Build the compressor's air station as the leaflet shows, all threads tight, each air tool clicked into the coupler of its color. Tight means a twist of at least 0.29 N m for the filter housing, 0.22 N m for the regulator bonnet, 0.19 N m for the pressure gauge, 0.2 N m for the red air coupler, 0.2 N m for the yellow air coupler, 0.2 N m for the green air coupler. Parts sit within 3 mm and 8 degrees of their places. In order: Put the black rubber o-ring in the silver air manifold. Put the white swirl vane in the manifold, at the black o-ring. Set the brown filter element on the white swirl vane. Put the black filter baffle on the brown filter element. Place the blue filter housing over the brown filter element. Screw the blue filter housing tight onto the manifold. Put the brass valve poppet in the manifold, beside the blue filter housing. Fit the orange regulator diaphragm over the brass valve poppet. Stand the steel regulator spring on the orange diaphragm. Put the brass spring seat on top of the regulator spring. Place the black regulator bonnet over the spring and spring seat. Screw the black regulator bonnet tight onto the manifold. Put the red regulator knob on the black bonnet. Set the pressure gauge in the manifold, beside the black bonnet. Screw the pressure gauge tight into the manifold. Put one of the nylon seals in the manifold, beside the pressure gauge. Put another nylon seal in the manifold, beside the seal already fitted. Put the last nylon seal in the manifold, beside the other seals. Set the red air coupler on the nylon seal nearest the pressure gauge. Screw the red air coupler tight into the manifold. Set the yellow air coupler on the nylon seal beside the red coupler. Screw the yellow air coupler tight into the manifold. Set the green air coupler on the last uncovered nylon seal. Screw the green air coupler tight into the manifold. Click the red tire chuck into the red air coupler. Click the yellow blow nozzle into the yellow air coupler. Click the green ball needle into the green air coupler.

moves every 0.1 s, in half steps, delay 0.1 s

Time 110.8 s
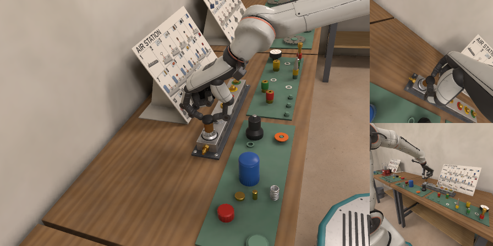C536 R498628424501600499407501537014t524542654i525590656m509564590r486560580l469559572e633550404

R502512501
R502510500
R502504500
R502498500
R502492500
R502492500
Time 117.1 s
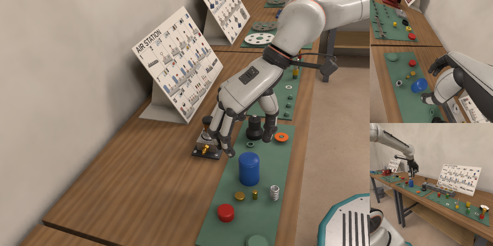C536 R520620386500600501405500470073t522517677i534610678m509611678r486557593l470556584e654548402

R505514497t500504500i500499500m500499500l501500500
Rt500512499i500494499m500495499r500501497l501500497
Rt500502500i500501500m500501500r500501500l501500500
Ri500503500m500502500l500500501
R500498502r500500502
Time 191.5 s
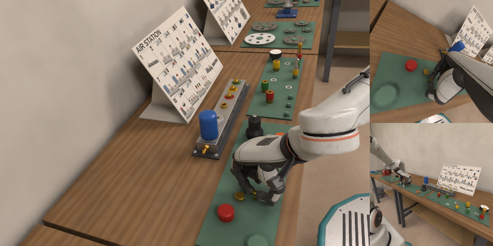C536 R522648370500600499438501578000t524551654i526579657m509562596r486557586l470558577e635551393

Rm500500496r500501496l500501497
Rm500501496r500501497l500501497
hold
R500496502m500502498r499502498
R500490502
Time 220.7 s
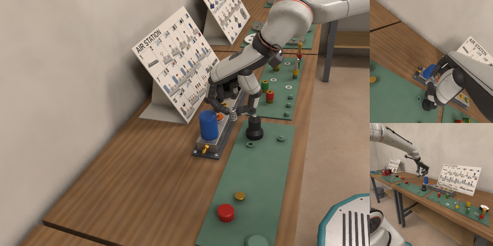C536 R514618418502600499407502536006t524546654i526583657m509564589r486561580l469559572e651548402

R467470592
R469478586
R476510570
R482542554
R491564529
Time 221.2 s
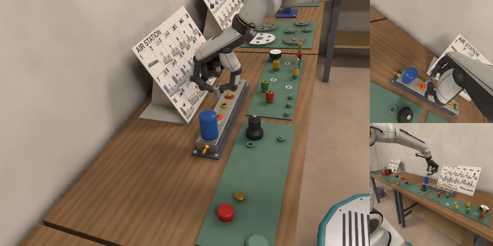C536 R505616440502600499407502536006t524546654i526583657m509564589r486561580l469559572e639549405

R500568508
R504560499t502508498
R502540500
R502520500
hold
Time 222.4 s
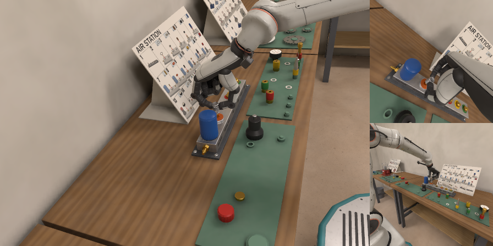C536 R505631443501600500407501536006t525546654i526583657m509564589r486561580l469559572e636550407

hold
hold
R500502500
R500506500
R502508500
R502508501
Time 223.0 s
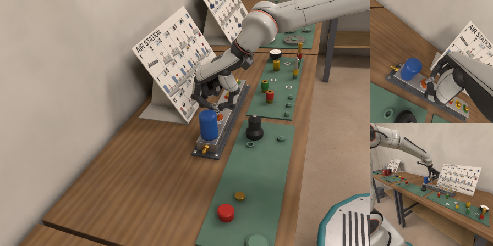C536 R505632442501600500407501536006t525546654i526583657m509564589r486561580l469559572e636550407

R502508501
R502510500
hold
hold
hold
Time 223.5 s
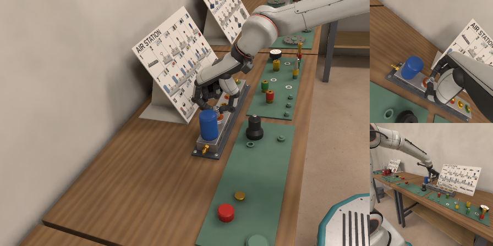C536 R505634442501600500407501536006t525546654i526583657m509564589r486561580l469559572e635550407

Rt501506498i501494497
Rt500502499i500498499
Rt500499500i500501500
Rt500499500i500501500
Rt500498500i500502500
Rt500498500i500502500
Rt500494500i499507500m500499502r500499502l500499502
Rt500494500i499508500m500499508r500500505
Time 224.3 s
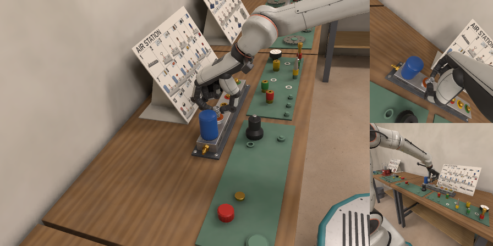C536 R505634442501600500407501536011t525543655i526586657m509564589r486561580l469559572e635550407

Rt500497500m500499508r500499506l501497507
Rt499500500m500500509r500499504l501499504
Rm500499508r500495506l502497505
Rt500501500m500499507r500497505l501498504
Rt500501500r500499506l501498504
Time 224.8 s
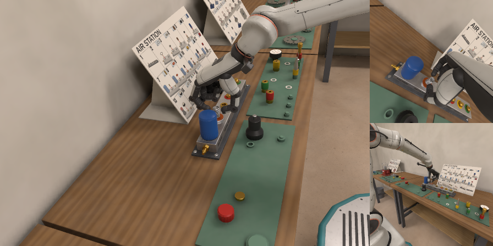C536 R505634442501600500407501536017t524539655i525593657m509562602r486557588l470555580e635550407

Rr500500503
Rr500500503l500501502
hold
hold
R502486501l500501501
R502474501
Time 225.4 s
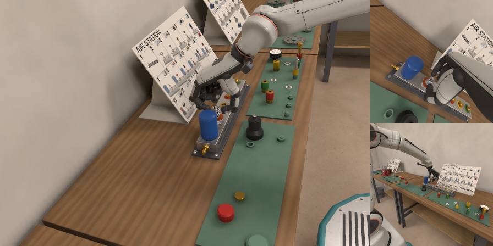C536 R505634442501600500407501536017t524540655i525593657m509562605r486557594l470555584e635550407

R502466500
R502468500
R502478500
R502492501
hold
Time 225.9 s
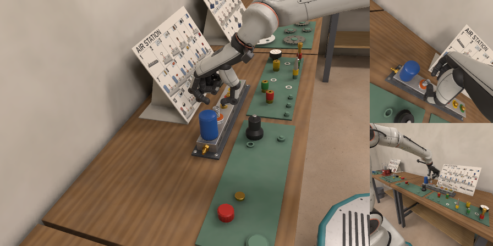C536 R505628443501600500407501536017t524540655i525593657m509562605r486557594l469556585e637550406

hold
R500482500t500497500i499503499
R501462498
R504444483i499502500
R506442464
R507462437
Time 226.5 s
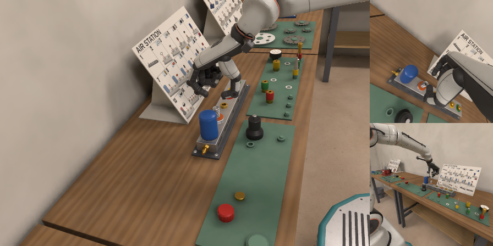C536 R505619440501600500407501536021t524537655i524596656m509562605r486557594l469556585e638550406

R510488415
R512508398
R513516394
R515520391
R515518391
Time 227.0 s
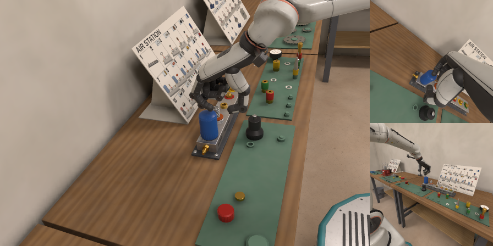C536 R508618415501600500407500537021t524537655i524596657m509562605r486557594l469556585e644549402

R513518392
R513518392
R513518392
R514518396
R513534408
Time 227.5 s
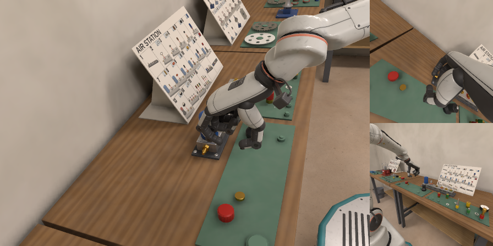C536 R511624385501600501407500537021t524537655i524596657m509562605r486557594l469556585e645549400

R509552428
R506570455
R504572481496498501500
R503560497
R502542501
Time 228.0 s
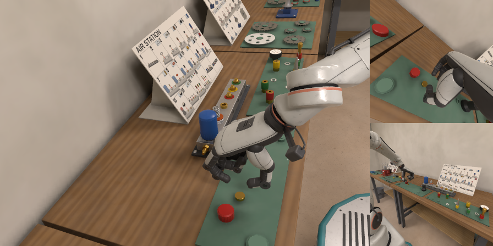C536 R513640371501600500407501536021t524537655i524596657m509562605r486557594l469556585e641549398

R500522502
R500506502
hold
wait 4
R501498504
hold
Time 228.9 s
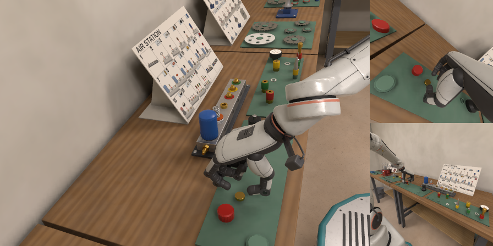C536 R512644371501600499407501536021t524537655i524596657m509562605r486557594l469556585e640549397

hold
R502498501
hold
R502506501
R502520500
R504528499500502500500
R504526499
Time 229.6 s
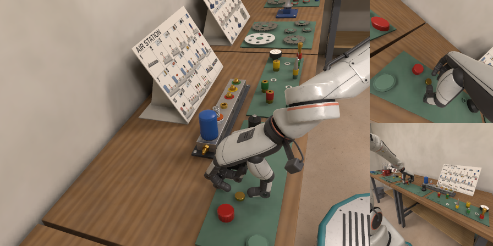C536 R513647371501600499407501536021t524537655i524596657m509562605r486557594l469556585e639549397

R502516500500500500500
hold
hold
hold
Rt500507500i501495500
hold
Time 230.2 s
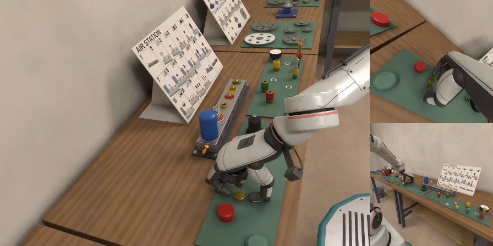C536 R513650371501600500407501536021t524537655i524596657m509562605r486557594l469556585e638550397

Rt500505500i501495500
Ri500495500
Ri500495500
Rt500501500i500495500
Rt500503500i501495500
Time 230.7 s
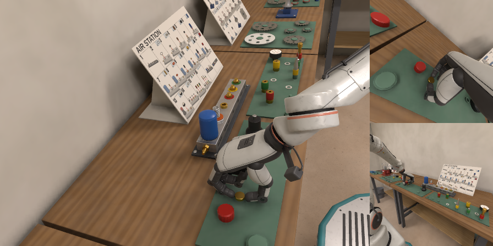C536 R513650371501600500407501536010t524544655i525588657m509562605r486557594l469556585e638550397

Rt500501500i500499500
Rt500502499i500498498r500500499l501500499
Rt501504498i501495497m500500496r500500496l501500496
Rt501507497i501493496
Rm500500495r500500496l501501496
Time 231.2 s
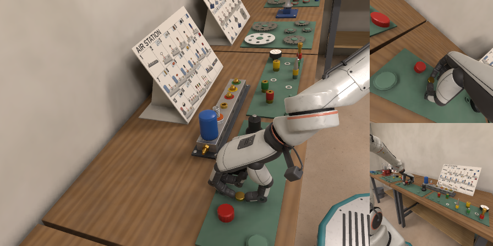C536 R513650371501600500407501536008t524545654i525586656m509562603r486557591l470556582e638550397

Rt501507497i501493497m500500495r500500496l501501496
Ri501493498r500500496
Rm500500496r500501496l500501497
Rm500500496r500501496l500501497
hold
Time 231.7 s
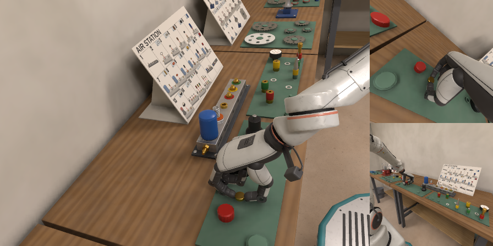C536 R513650371501600500407501536007t525546654i525585657m509562596r486557585l470558577e638550397

Rm500500496r499501496l500501497
R502496501
R502492500m500501497r499502498l500501498
R500484500
R500478502t500506498m500502498r500502499
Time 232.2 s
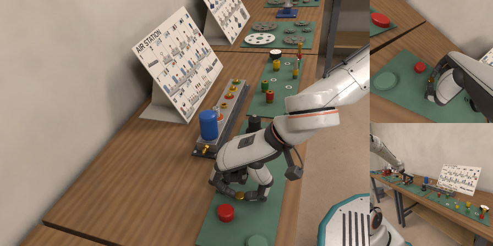C536 R513649371501600500407501536007t525546654i525585657m509563590r486559581l469559573e638550397

R502476501
R502476501r500502499l500500499
R500482502
hold
hold
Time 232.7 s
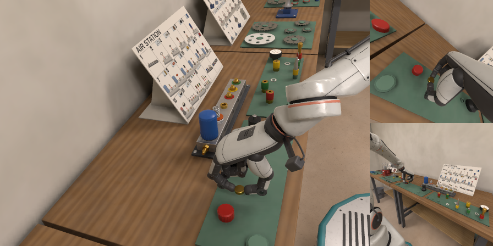C536 R513644371501600500407501536008t524546654i525585657m509564589r486561580l469559572e639549397

hold
R502484501
R502466501
R500446510
R499436523
R497434546
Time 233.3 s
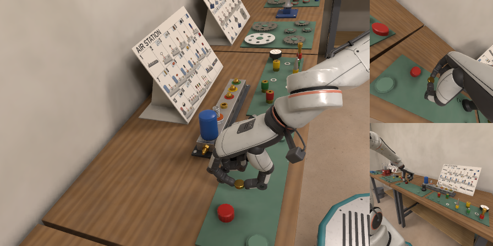C536 R513638371501600500407501536008t524545654i525585657m509564589r486561580l469559572e641549398

R494444569
R492458586
R490468595
R490472601
R492470601
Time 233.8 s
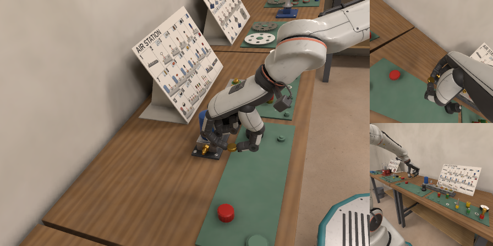C536 R511625390501600499407501536008t524546654i525585657m509564589r486561580l469559572e645549401

R492472601
R492472601
R492474601
R492474601
R491474597
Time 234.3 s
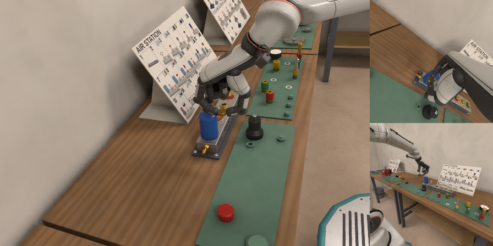C536 R508617417501600499407502536008t524546654i525585657m509564589r486561580l469559572e644549403

R491478591
R493500580
R496528567
R497550540
R500562516
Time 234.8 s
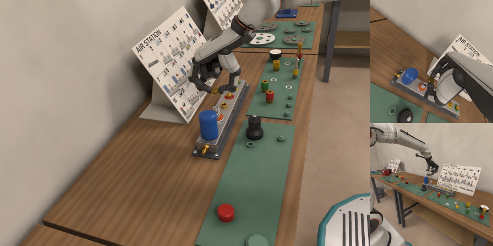C536 R505617440501600499407502536008t524546654i525585657m509564589r486561580l469559572e638550406

R503556503
R504538499
R501518498
hold
R502498500t501506498i501492496
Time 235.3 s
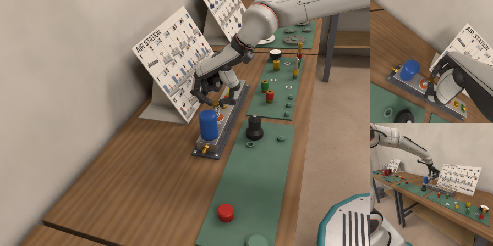C536 R505629443501600499407501536008t524546654i525585657m509564589r486561580l469559572e636550407

hold
hold
hold
hold
R504498499
hold
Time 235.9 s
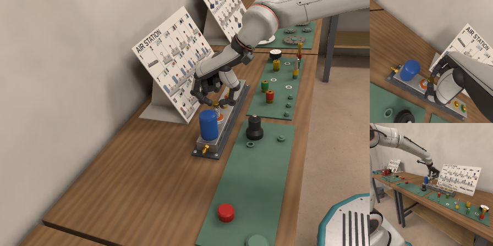C536 R505629442501600499407501536008t524545654i525585656m509564589r486561580l469559572e637550407

R502498500
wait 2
R502502500
R502506501
R502510501
R502510500
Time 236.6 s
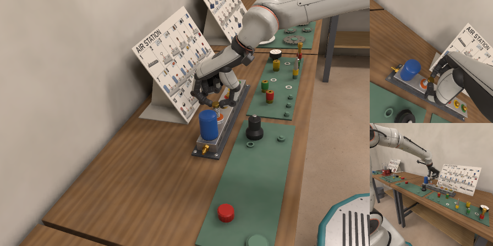C536 R505630442501600499407501536008t524545654i525585656m509564589r486561580l469559572e637550407

hold
hold
hold
Rt501505499i501494498
Rt500502499i500498499
Rt500499500i500501500
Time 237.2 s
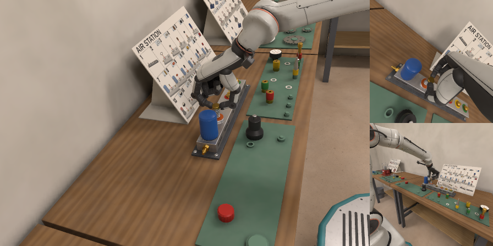C536 R505631442501600499407501536009t524545654i525585656m509564589r486561580l469559572e636550407

Rt500499500i500501500
Rt500498500i500502500
Rt500498500i500502500
Rt500494501i499507500m500499503r500499502l500499502
Rt500495500i499507500m500499508r500500505
Rt500498500m500499508r500499506l501497507
Rm499500509r500495506l501499504
Rm499499508r500496506l501498507
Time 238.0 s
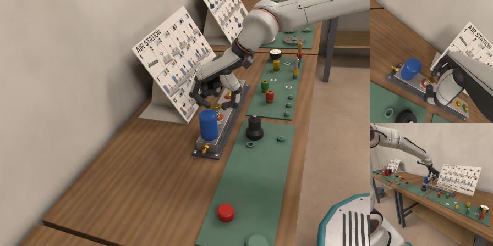C536 R505631442501600499407501536019t524538654i524594656m509563596r486560584l469557575e636550407

Rm500499507r500499506l501499506
Rm500500503r500501505
Rm500500502r500500503
Rr500500502l501500501
R502490501
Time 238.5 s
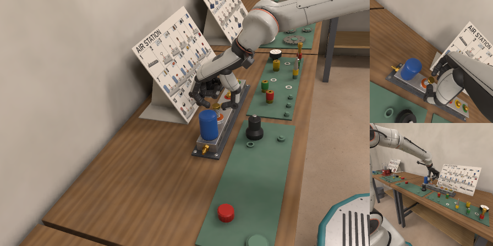C536 R505631442501600499407501536018t524539655i524595656m509562605r486557593l470555584e636550407

R502478501
R502464500
R502458500
R500460500
R500468502
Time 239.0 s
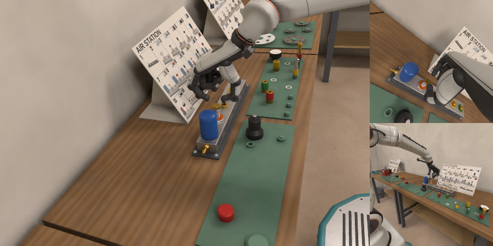C536 R505624442501600499407501536018t524539655i524595656m509562605r486557594l470555584e637550406

R502482501
R502492501
hold
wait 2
Rt500496506i499506508m500500506
Rt500482517i501522519m499502527
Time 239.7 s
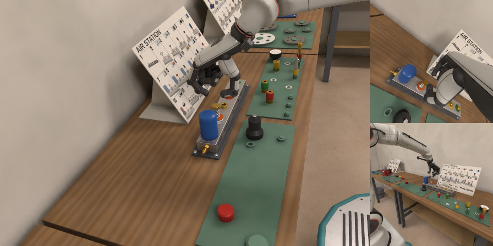C536 R505621442501600499407501536018t524539655i524595657m509562605r486557594l470555584e637550406

Rt499462521i504539520m497531558
Rt501456514i508541510m500576562
Rt499467504i508528501m501573540
Rt498484499i506512499m503550512
Rt497494498i503504499m501522500
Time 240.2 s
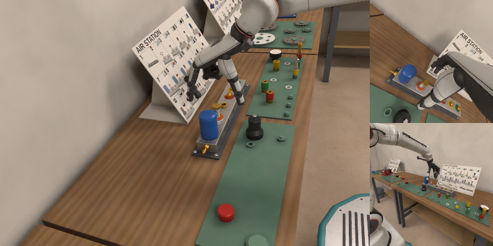C536 R505621442501600499407501536131t524488677i532647677m508635679r486557594l470555584e637550406

hold
hold
Rt500499500
hold
hold
R517498494t500510501i500492501m500495500
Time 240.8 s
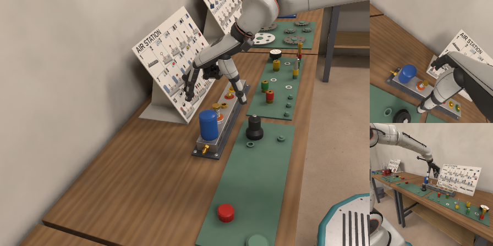C536 R505621442501600499407501536136t521484675i534649677m509649678r486557594l470555584e637550406

R534496486500498500500t500515501i500486501m500490500
R553492473500494502500t500515501i500486501m500488500
R570490465500492500500t500512500i500488500m500488500
R581488460500492500500t500513500i500488500m500488500
R583490459500494498500t500513500i500489500m500488500
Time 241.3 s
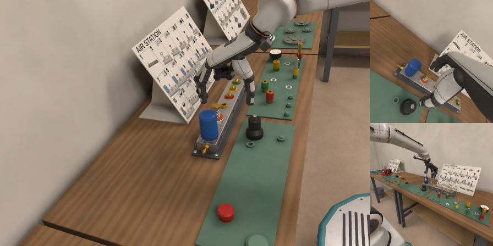C536 R515620437500600500406500533111t522502677i534632678m509636678r486557594l470555584e649548403

R572500464500494498500t500513500i500488500m500488500
R557510472t500511500i500488500m500488500
R531522484499496496500t500509500i500488500m500488500
R513528495t500509500i500488500m500488500
R502522500t500509500i500495500m500488500
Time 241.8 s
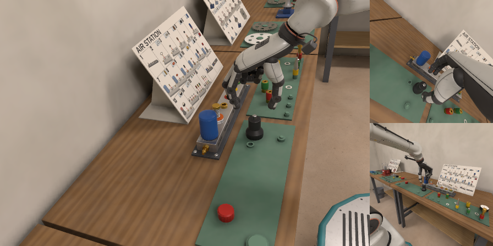C536 R532621429499600501404499529072t522521677i534612678m508616678r486557594l470555584e666550398

Rt500507500i500495500m500490500
Rt500502500i500496500m500495500
Rt500498500i500499500m501500500
R502502501t500504499i500497499m500498499r500500499
R500512502t500501500i500499500m500499500r499500500
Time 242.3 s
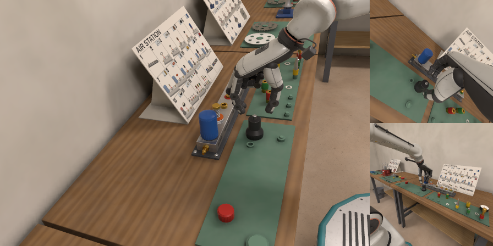C536 R532624429501600500404501528053t522529677i534603678m509603678r486557594l470555584e665549398

R500526502t500506499i500496499m500497499r500500498l500500499
R500540500t501510498i500494499m500495499r500500496l500500496
R502544501498500500500t500499500i500501500m500500501r500500501l500500501
R502534501t499496501i500503501m500502501
R502524501
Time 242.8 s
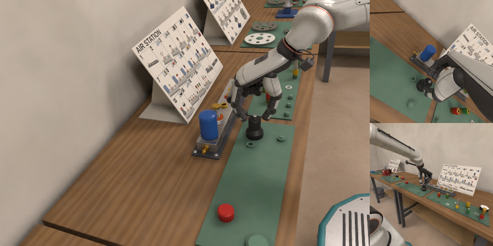C536 R532631429501600500404501528041t522537675i534598677m509599677r486557591l470555582e664549399

R500510500
hold
hold
hold
Rt500505500i500495500m500495500
hold
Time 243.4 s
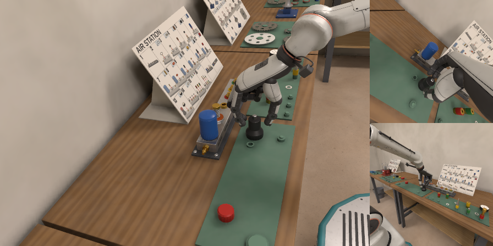C536 R532635429501600499404501528049t521531676i534602678m509602678r486557594l470555585e664549399

Rt500505500i500495500m500495500
Rt500504500i500495500m500495500
Rt500504500i500495500m500495500
Rt500504500i500495500m500495500
Rt500504500i500495500m500495500
